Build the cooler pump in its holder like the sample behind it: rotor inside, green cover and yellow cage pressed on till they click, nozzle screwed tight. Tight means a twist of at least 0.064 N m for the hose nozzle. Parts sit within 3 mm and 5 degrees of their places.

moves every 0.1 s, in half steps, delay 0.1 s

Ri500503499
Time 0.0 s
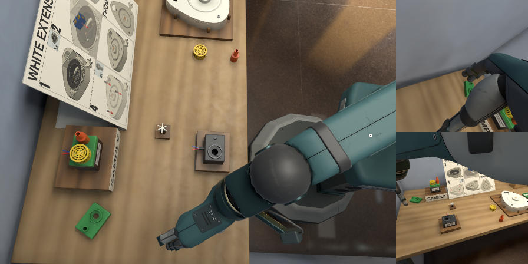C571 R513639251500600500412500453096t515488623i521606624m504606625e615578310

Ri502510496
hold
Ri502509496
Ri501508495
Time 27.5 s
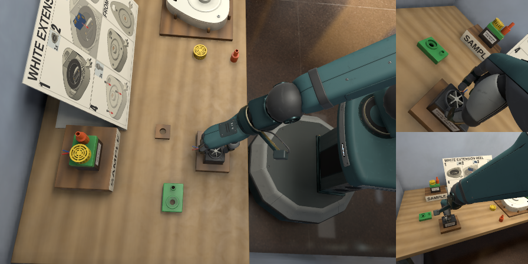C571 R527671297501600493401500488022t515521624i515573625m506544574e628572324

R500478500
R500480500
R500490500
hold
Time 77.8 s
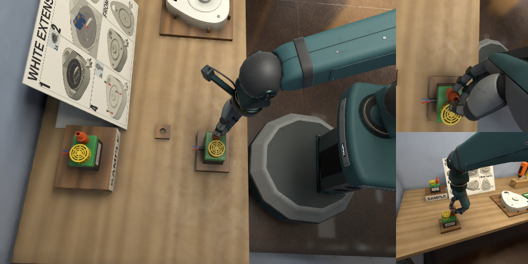C571 R529659307452580463563560549009t514533624i524563626m506552624e622574323

R500504496500536500500
R499502498
hold
hold
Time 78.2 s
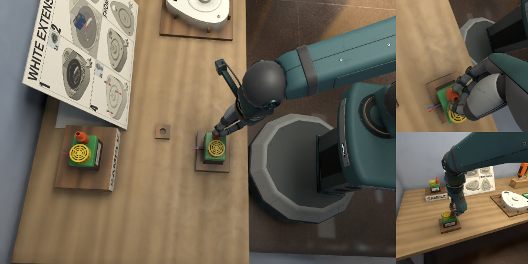C571 R529659306445580475572561533008t514533624i525563626m506551624e622574323

R497498499t501507498i499496499m500498499
R497494499500496500500t500499500i500499500m500501500
R496490501500478500500t500497500i500502500m500502500
R494486502500456500500t500495500i500504500m500504500
R493488505500428500500t500491500i500509500m500515500
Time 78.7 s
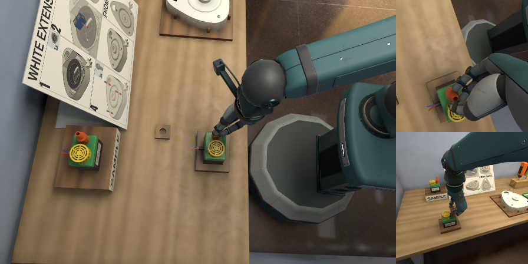C571 R529658306447580471570560539010t514533624i525563626m506552624e622574323

R492494507500404500500t501494500i499505499m500518500
R490498508500392500500i499502499m500517500
R489500506500390500500m500505501
R490500502500390500500i500499500m500499501
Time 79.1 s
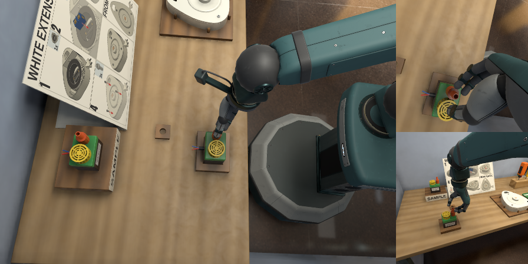C571 R528656306477580444531560574030t514525624i524570625m506571624e620574324

R487500500500392500500m500496501
R489500498501392502500
R490500495499390503500
R491500493500390500500
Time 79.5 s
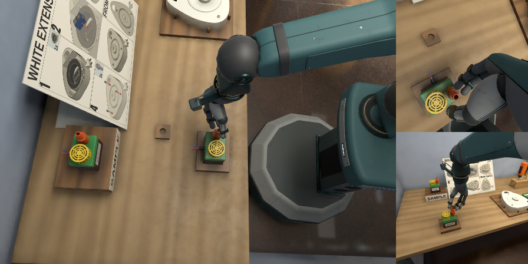C571 R527656307526580445466560572029t515525624i524569625m506569625e613577324

R491500493500392500500
R495500491500392500500
R500500489500392500500
R501500487500392500500
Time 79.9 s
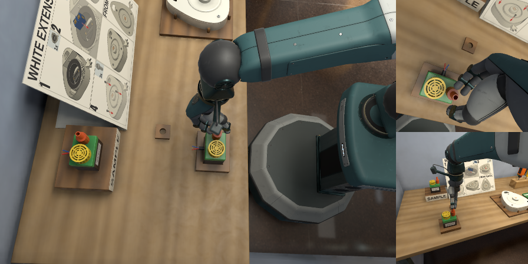C571 R527656306559580489422560515028t515525624i524569625m506569625e606581322

R502500489500392500500
R503498490500392500500
R505498490500392500500
R507500491500390500500
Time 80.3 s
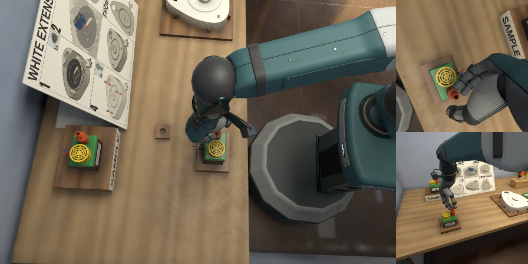C571 R527656306548580536436560452028t515525624i524569625m506569625e604582319

R511502494500392500500
R511500496500392500500
R512500498500392500500
R513500500500392500500
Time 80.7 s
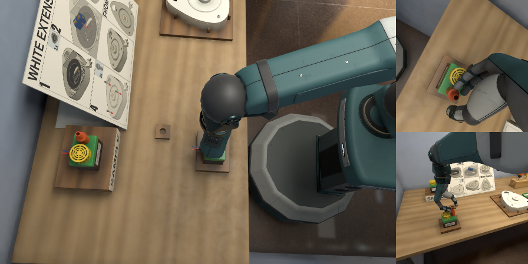C571 R527656305506580560492560421028t515525624i524569625m506569625e609580318

R512500504500390500500
R511500507500390500500
R509500507502392499500
R507502508501392497500
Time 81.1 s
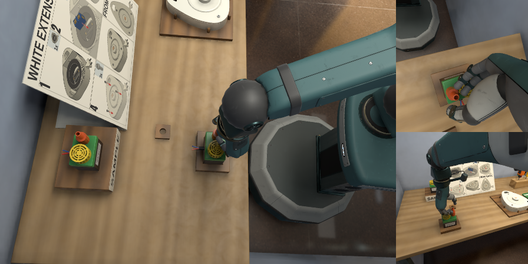C571 R528656305459580544553561441028t515525624i524569625m506569625e616576319

R505504509502394499500
R503506509500412500500
R501508508500436500500
R500506504500464500500
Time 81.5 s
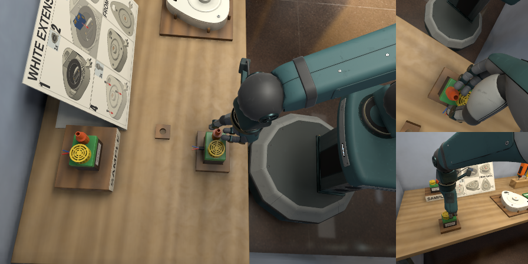C571 R529657306440580510578561487028t515525624i524569625m506569625e620574321

hold
R500500500
hold
hold
R500500500
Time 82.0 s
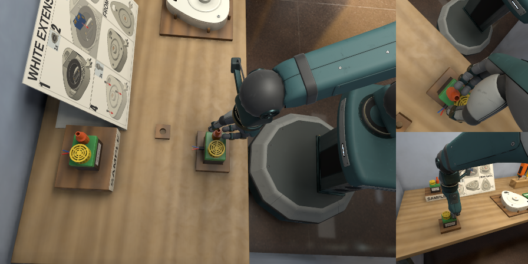C571 R528658306439580501580561499028t515525624i524569625m506569625e620574321

Rt501503501i500496501m500495500
R500504500
R500506500t500504500i500495500m500495500
Rt500506500i500495500m500495500
R500502500i500498500m500495500
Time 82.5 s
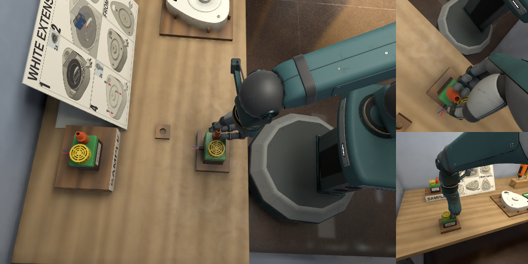C571 R529659306439580501580561499018t515529625i524564626m506562626e620574321

R500502500t500505500m500494500
R500502500t500500499m500494500
Ri500500499m500494499
Rm500494499
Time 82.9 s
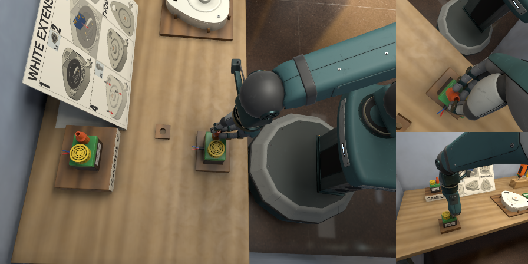C571 R529659306440580501580561499014t515531624i524564626m506557626e620574321

R501502502t500503500i500497500m500498499
Rt501508498i499495499m500497498
Rt501509498i499494499
R498500501500504500500t501510498i499493498m500497498
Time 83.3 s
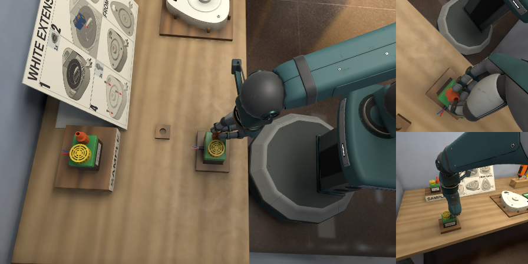C571 R529659306440580501580560499011t515532624i524563626m506554625e620574321

R497500499500520500500
R498502494500542500500t501508498
R495502493500574500500t501508497
R493502492500598500500t501510497i498492497
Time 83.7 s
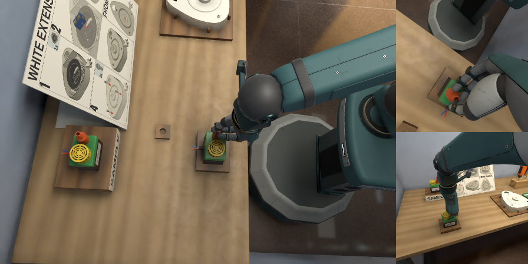C571 R529659305442580515577560480010t515533624i525563626m506553624e619575321

R490502491500606500500t502511497i498491497m500497499
R489502493500608500500i498490497
R487502494500610500500t502512497m500496499
R488502496501610502500
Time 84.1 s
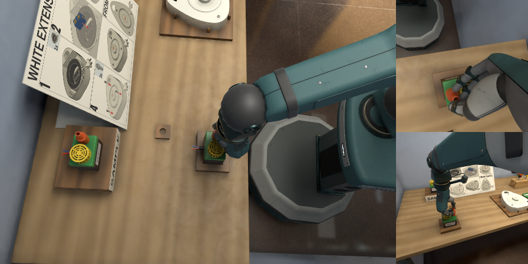C571 R528659305477580556532560427010t515533624i525563626m506552624e611579318

R487502500501610502500
R489502504501610502500
R488502507501608502500
R490504508500608500500
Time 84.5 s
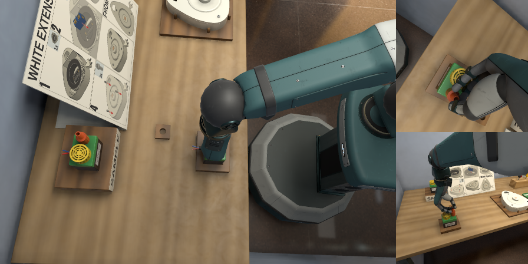C571 R527659305525580555467560428009t515533624i525563626m506552624e605582318

R492504512500610500500t502513496i497490497m500498499
R492504514500610500500
R497504514500608500500i498491498m500497498
R499504513500610500500t501509498i499493498m500499499
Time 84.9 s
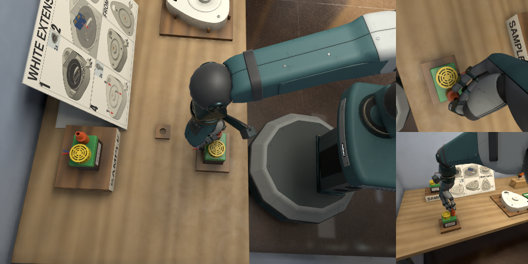C571 R526659306556580524427561468009t515533624i524563626m506552624e603583320

R501504515500610500500t501506498i499494498m500500499
R505506513500608500500
R506504511500610500500t502509498m500499500
R508502510500610500500
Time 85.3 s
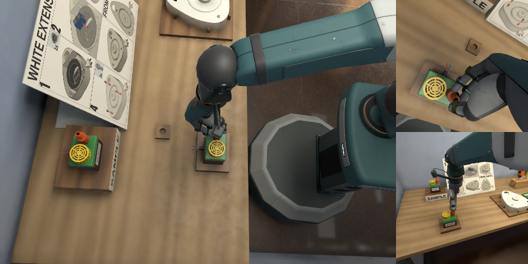C571 R527660307555580475427560533010t514532624i525562626m506552624e606581323

R511502507500608500500t502511497i498494498m500498499
R512502504500608500500
R511504502500610500500t502513496i498491498m500496498
R513504500499610498500
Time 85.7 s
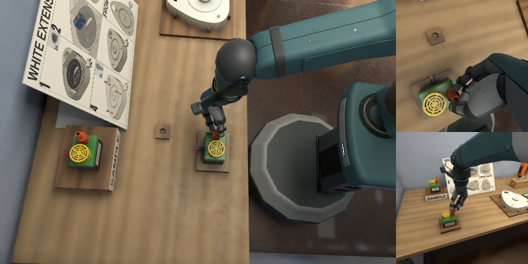C571 R528659307512580441483560578009t514533624i525562626m506552624e615576325

R511504496499610498500
R511504494499608498500
R510504492499608498500
R507504491499606498500
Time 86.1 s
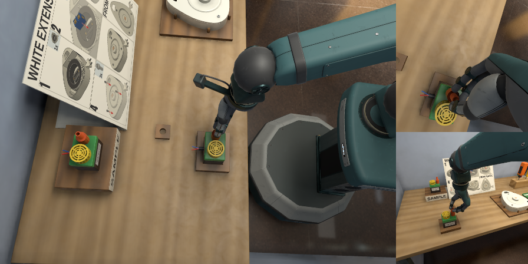C571 R528659307464580451546561565008t514533624i525562626m506551624e620574324

R505504490499590498500
R504506492500566500500
R500506496500536500500t502510497i498493497m500498499
Rt502507498i498495498m500499500
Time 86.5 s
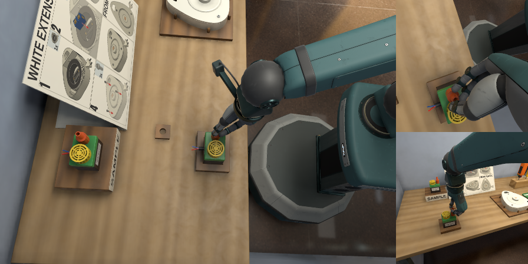C571 R529659306445580474572561534009t514533624i525562626m506551624e621574323

hold
hold
R498500501t501504499i499497499
R498496501500496500500t500501500i501500500
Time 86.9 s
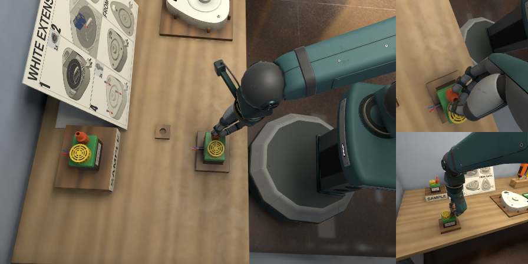C571 R529659306445580475572560533009t514532624i525562626m506551624e621574323

R497490503500478500500t500498500i500502500m500502500
R496486506500456500500t500496500i500504500m500504500
R494488507500428500500t500491500i500509500m500514500
R492494507500404500500t501494500i499505500m500518500
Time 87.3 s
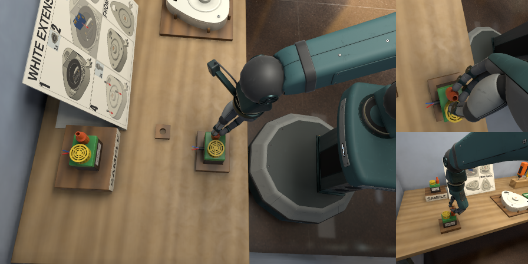C571 R528657306457580458557560555019t514528624i525567626m506557624e621574323

R492498507500394500500m500518500
R489500506500390500500m500509501
R490500502500390500500m500500501
R489500498500392500500m500496501
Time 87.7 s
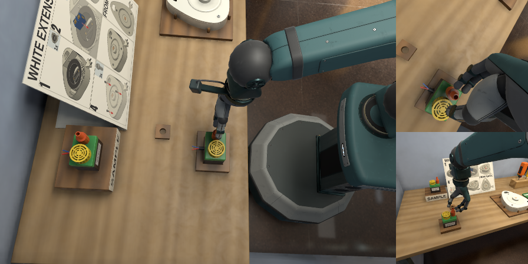C571 R528657307502580440498560580031t515524624i524569626m506573625e617575325

R489500498499392503500
R490500497499390503500m500498500
R493500494500390500500
R492500490500392500500
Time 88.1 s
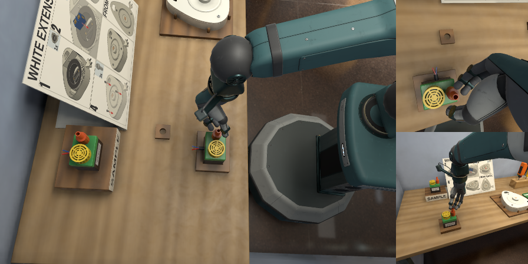C571 R527657307541580456445560558030t515524624i524569626m506569626e612578324

R494500489500392500500
R498498490500392500500
R498500490500392500500
R500502487500392500500
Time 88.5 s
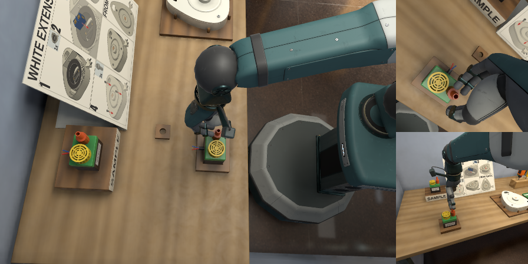C571 R527657306560580501420560499030t515524624i524569626m506569626e606581322

R504500488500392500500
R507500491500392500500
R508500493500390500500
R509500495500390500500
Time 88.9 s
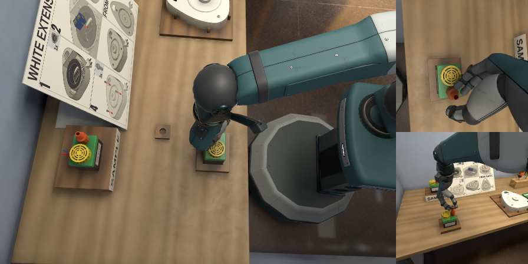C571 R527657305540580545447560440030t515524624i524569626m506569626e604582319

R511498496500392500500
R512498498500392500500
R513500500500392500500
R511500502500392500500
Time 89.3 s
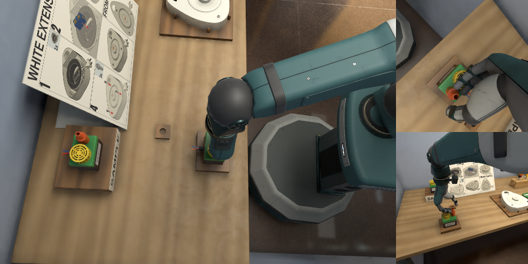C571 R528657305493580560509560421030t515524624i524569626m506569626e609580318

R510500505500392500500
R511502507501392497500
R510502509501392497500
R506504511500394500500
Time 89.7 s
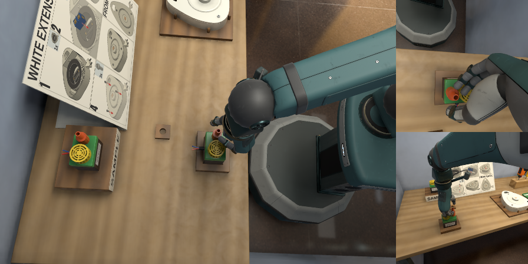C571 R528657305448580530569560460030t515524624i524569626m506569626e617576320

R503506509500412500500
R503508508500436500500
R501508504500464500500
hold
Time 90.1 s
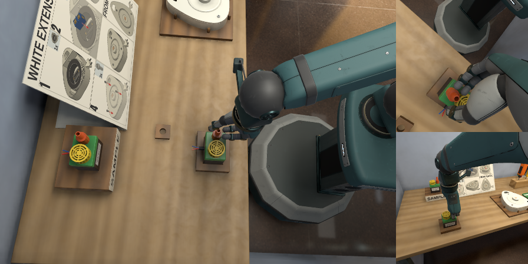C571 R529659306440580501580561498030t515524624i524569626m506569626e620574321

R500502500
hold
hold
hold
R498500501t500505500i500494500m500495500
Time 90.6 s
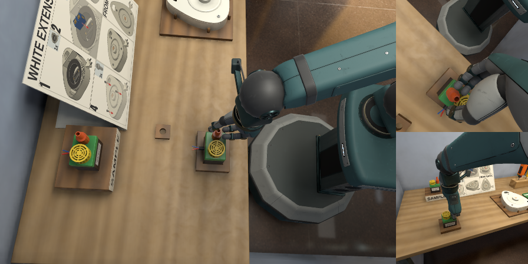C571 R529659306440580501580560499030t515524624i524569626m506569626e620574321

R498502501
Rt500505500i500493500m500495500
R500502500t500504500i500498500m500494500
Rt500504500m500494500
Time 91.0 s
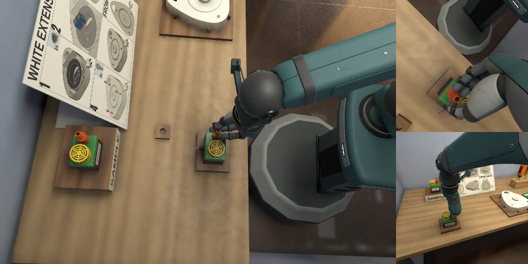C571 R529659306440580501580560499017t515530624i524563626m506562626e620574321

R498502501t500504500m500494500
Rt500504500m500499499
R500502500t500503499i499496499m500498499
Rt501507498i499494498m500496498
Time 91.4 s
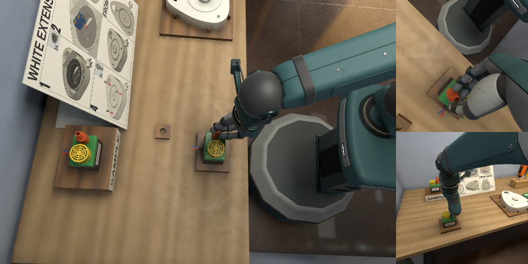C571 R529659306440580501580560499014t515532625i524563626m506559625e620574321

Rt501508497i499493498m500495498
Rt501510497i499492498m500495498
R497502499500502500500t501511497m500495498
R499502496500520500500t501511497i498491498
R498502494500542500500
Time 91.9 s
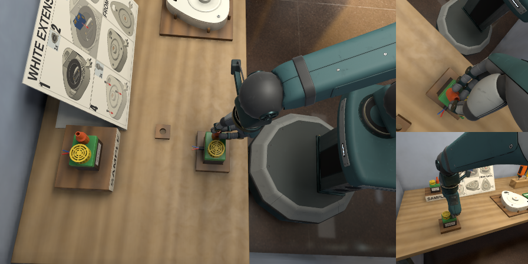C571 R529659306440580503580560496012t515533624i525562626m506557625e619574321

R495502493500572500500
R493502492500596500500
R490502491500606500500
R489502493501608502500
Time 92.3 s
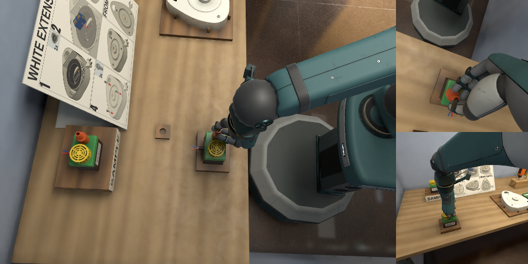C571 R529659305452580536565560453012t515533624i525562626m506557625e614577319

R488502496501606502500
R487502499501606502500
R487502500501608502500
R486502503501608502500t501509497i498493497
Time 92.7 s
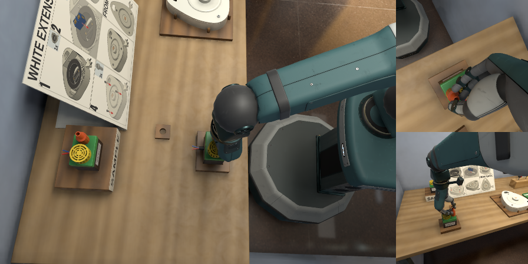C571 R528659305493580560510560421012t515533624i525562626m506557625e608580318

R488502507501608502500
R490502508500608500500
R493502509500608500500
R493502511501608502500
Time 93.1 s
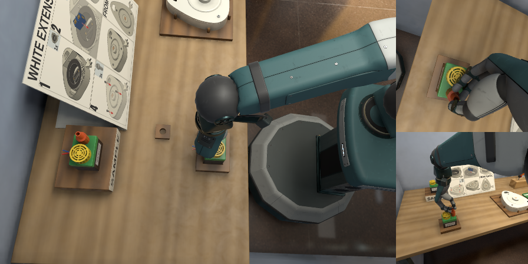C571 R527660305534580550456561434012t516533624i524563626m506557625e604582318

R496502512501608502500
R499502513500608500500
R502502512500608500500
R504502511500604500500
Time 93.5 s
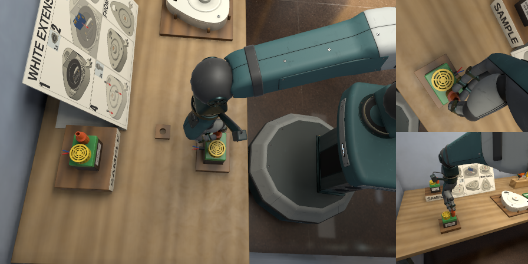C571 R527660306559580509421560488012t516532624i524562626m506557625e604582321

R505500509500586500500
R505500507500564500500
R503500503500536500500
R503502501t502508498i499495499m500497499
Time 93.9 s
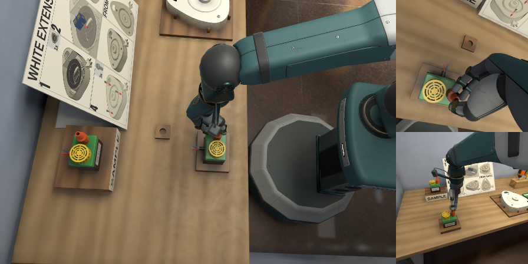C571 R527660307553580471429560538012t514533624i524562625m506557625e608580323

R500502500499502498500t501504499m500498499
R499502498
hold
R499502498500500500500
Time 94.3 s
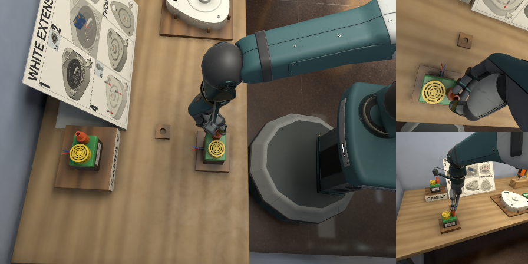C571 R527659307551580468432560542008t515534623i523558625m506556624e608580324

Rt500501500i500499500
R499498498500498500500t500499500i500501500m500501500
R501486497500490506500t500497500i500504500m500503500
R501474497499476515500t500495500i500506500m500506500
R503476497500452530500t500493500i500509500m500513500
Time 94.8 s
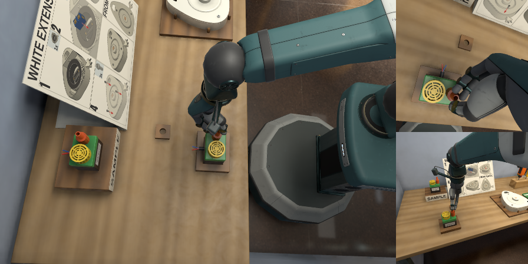C571 R527657306550582473425556535014t514531624i524562625m506559624e611578324

R504488494504432541500t501494501m500512501
R506494493512422549500m500507501
R508494493518420553500m500501501
R511496494524424553500t500499500
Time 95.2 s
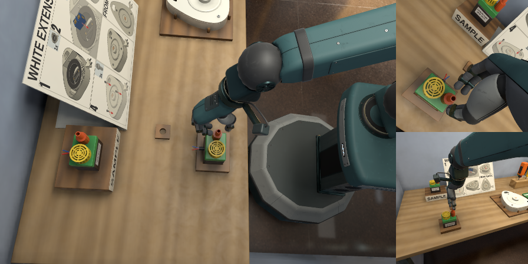C571 R527655306524597502404524488029t515525625i524569625m506570625e626572325

R512498493527432550500
R511500494523450540500
R507498495517466528500
R504500499509484514500
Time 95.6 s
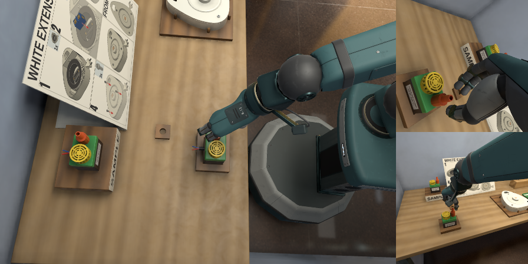C571 R528655306491597521411502454029t515525624i524569625m506569625e636570326

R502500499
R500500500500500500500
hold
Ri500501501
Rt500496501i500506502m500496498
Rt500485502i498517503m499483486
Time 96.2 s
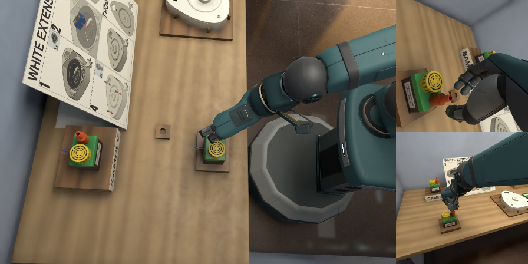C571 R528655306487596523413500450031t515524625i524571626m506568625e639570326

Rt500473501i496525501m499476469
Rt500470498i492528497m500480461
Rt500478496i494519495m501494469
Rt500489497i496509497m501499484
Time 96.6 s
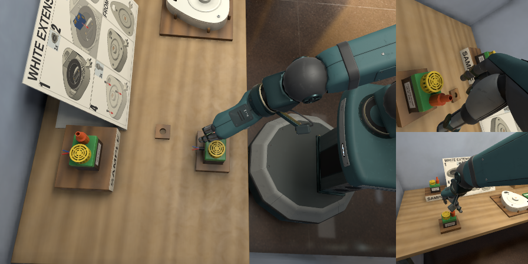C571 R528655306487596523413500450065t515492624i517601625m506543583e639570326

Rm500499494
Rm500500495
hold
hold
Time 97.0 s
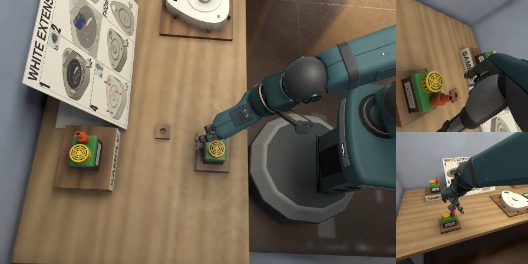C571 R528655306487596523413500450071t515488623i515605624m506544575e639570326

R499504498t500514501i500491501
R501508497t500517502i500489502
R501512497t500514501i500486501
R500514500t500511500i500488500
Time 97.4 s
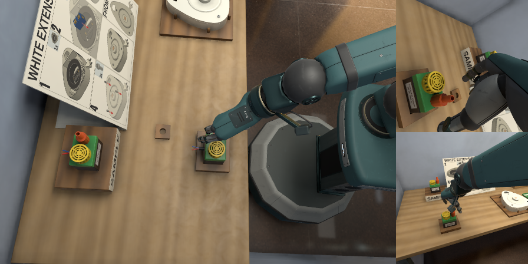C571 R528656306487596523413500450053t515502625i515596625m506544574e638570326

R498518501t500511500i500489500
R498522501t500512500i500489500
R501524502t500511500i500488500
R500524500t500498500i500499500
